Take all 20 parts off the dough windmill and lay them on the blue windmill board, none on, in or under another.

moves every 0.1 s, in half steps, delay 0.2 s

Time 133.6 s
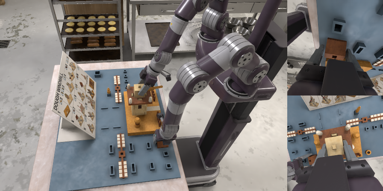C548 R504702441457590494487500599052e559594470 L538748395498597526401501486072e549623384

R502442503501500502500 L505446489
R485436520506500501500 L504432495503500501500
R465434544509500503500 L503424508504500499500
R445454565511500502500 L498428528507500500500
R431478579511500502500 L494438551507500500500
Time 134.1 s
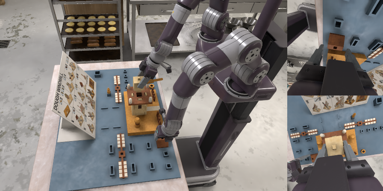C548 R502688443457590496487498599052e560583472 L538734393497596527401501486072e551612382

R427498584508500502500 L492462566507500500500
R427506584508500502500 L491490574507502500500
R427512584507502503500 L493512571507502500500
R427516581505502504500 L495526557506500501500
R430520578504500502500 L498526536
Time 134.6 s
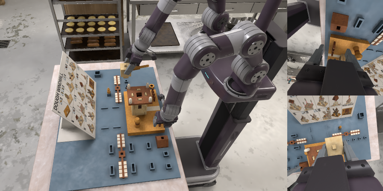C548 R483686464456590504486490599052e550580480 L536725407497595532401502486072e552601391

R430524578504500502500 L499520523504500502500
R431530576 L501510512
R431534576
R431538576498500501500
R431540576496500501500 L501500502
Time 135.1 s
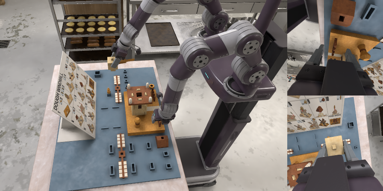C548 R464694485456589506487487598052e536588489 L535730414496594534401501486072e550607397

R433546575 L501500502
R434550574496500501500
R437552570494502502500
R440556568491502501500
R446560559491500501500
